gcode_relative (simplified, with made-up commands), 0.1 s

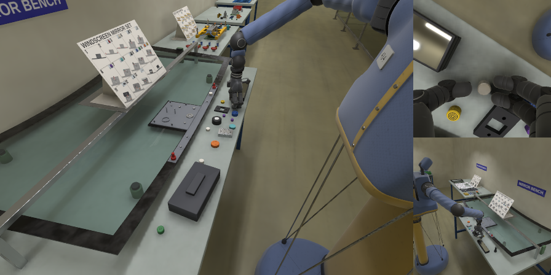R 537 -629 7, 0 0 -100, -41 91 0, 31, tips 0 -27 159, 15 26 160, -15 26 160. Base. Camera 444 540 701, 17 -76 -63, -98 -22 0

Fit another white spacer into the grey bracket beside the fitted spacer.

G91 G1 X0.0 Y0.0 Z0.0 A0.0 B0.0 C0.0 S21.4
M100 (thumb) 0.0 2.5 0.0
M100 (index) 0.0 -2.4 0.0
M100 (middle) 0.0 -2.4 0.0
